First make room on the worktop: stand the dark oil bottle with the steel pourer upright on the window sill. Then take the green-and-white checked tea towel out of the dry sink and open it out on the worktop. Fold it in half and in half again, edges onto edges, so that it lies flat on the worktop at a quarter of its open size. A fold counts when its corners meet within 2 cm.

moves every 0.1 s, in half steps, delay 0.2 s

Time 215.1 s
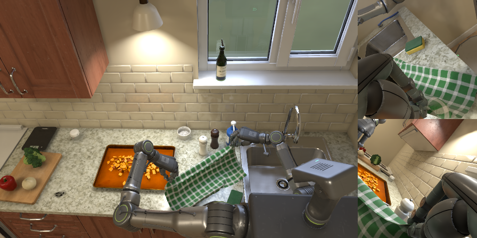C543 R552806524442578525426437525000t517546649i525560649m505560649r485557645l467560630e624801429 L464811471499600500401499511000t516454649i526440649m505443649r485442645l467440630e424772398

R527440458488500496500 L527436458
R526444460 L526440460497500499500
R526448460493500498500 L524442463495500498500
R524450463 L523446465493500498500
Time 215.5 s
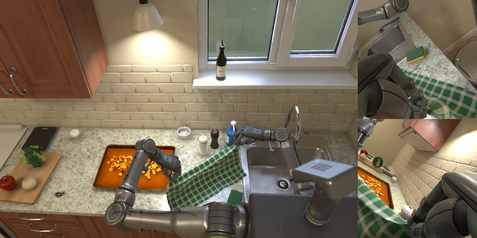C543 R556797517444580520425441530000t517546649i525560649m505560649r485557645l467560630e625803428 L467801465499600500401499511000t516454649i526440649m505443649r485442645l467440630e419763394

R523450464497502499500 L524446467
R523450464 L524448467494500500500
R522452462499502498500 L521448466494500500500
R519458467499502498500 L518454469494500500500
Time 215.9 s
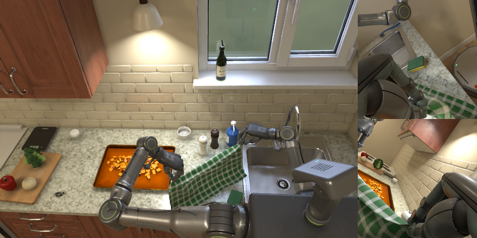C543 R560789511445581519425441531000t517546649i525560649m505560649r485557645l467560630e626804426 L471792460499600497401499511000t516454649i526440649m505443649r485442645l467440630e416755393

R517466472 L514462475494500500500
R511478483 L511476485
R507488491
hold
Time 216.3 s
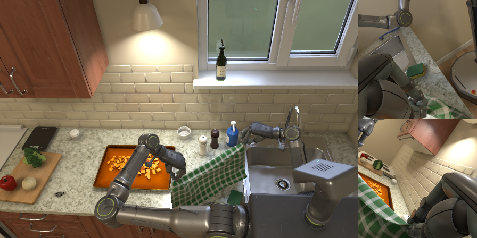C543 R563783507446582520425442532000t517546649i525560649m505560649r485557645l467560630e626804426 L473786455499600493401499511000t516454649i526440649m505443649r485442645l467440630e414749393

hold
hold
hold
hold
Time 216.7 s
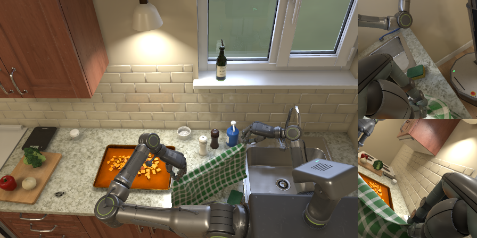C543 R563783507446582519425442532000t517546649i525560649m505560649r485557645l467560630e626804426 L474785455499600493401500511000t516454649i526440649m505443649r485442645l467440630e414749393

hold
R501498497
hold
hold
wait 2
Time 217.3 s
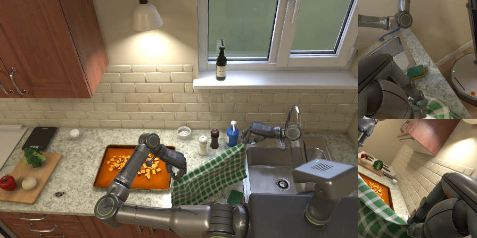C543 R563783507446582519425442532000t517546649i525560649m505560649r485557645l467560630e626804426 L474785455499600493401500511000t516454649i526440649m505443649r485442645l467440630e414749393

R498510505 L495508504502500499500
R491522516 L490522514504500500500
R485538527500498500500 L482538526506500500500
R479548534501498502500 L479548534508500499500
R477554536 L474552538508500499500
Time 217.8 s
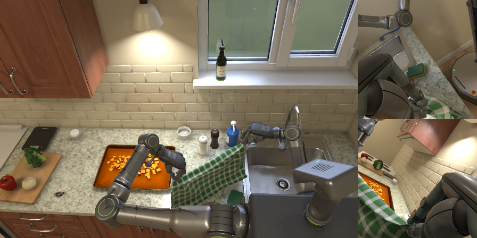C543 R561786509445582519425442532000t517546649i525560649m505560649r485557645l467560630e626804426 L472788457499600494401500511000t516454649i526440649m505443649r485442645l467440630e415753393

R476554539503498503500 L474556538508500499500
R476556539508498503500 L474558538507500502500
R476558539510498503500 L474562540
R477560541512500504500 L475566542
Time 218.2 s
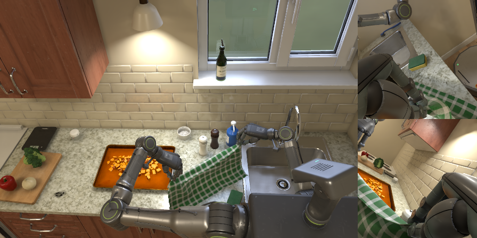C543 R557795516444581519425441530000t517546649i525560649m505560649r485557645l467560630e625803428 L468798465500600498401500511000t516454649i526440649m505443649r485442645l467440630e418761395

R475562542512500504500 L475568542
R475562542512502504500 L475568542
R474560540514502503500 L474566540
R479550534512504504500 L478556532
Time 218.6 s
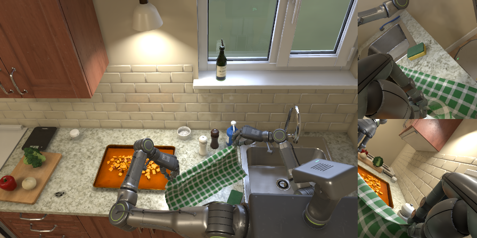C543 R552805523442578523426438526000t517546649i525560649m505560649r485557645l467560630e624801429 L463809472500600499401500511000t516454649i526440649m505443649r485442645l467440630e424772399

R484538525510504503500 L483544523
R492522514 L492524514503500501500
R498508505504502500500 L498510505
R502500499
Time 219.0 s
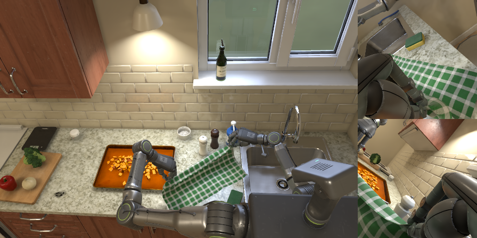C543 R549813529442576528427435523000t517546649i525560649m505560649r485557645l467560630e623799431 L460818477500600499401500511000t516454649i526440649m505443649r485442645l467440630e429778403

hold
hold
hold
hold
hold
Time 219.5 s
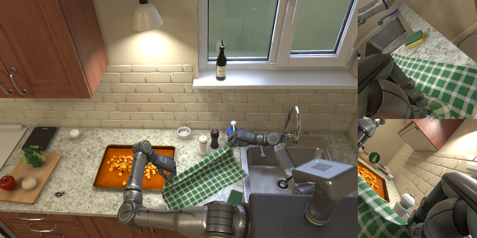C543 R549813529442576530427435523000t517546649i525560649m505560649r485557645l467560630e623799431 L460818478500600500401500511000t516454649i526440649m505443649r485442645l467440630e429778403

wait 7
R510504486498496501500 L508504486
R519512471497492503500 L514510475
R530522454494488507500 L522518462
R537526445492484507500 L527522453
R541530439493482509500 L529526448
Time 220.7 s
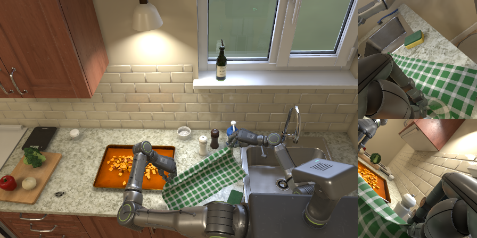C543 R550815527440576527427435522000t517546649i525560649m505560649r485557645l467560630e625801429 L461820476500600500401500511000t516454649i526440649m505443649r485442645l467440630e428779400

R539534440492482507500 L529530448
R537536445495484508500 L527532453
R531538452496486506500 L524532461
R527540458498488505500 L519530467
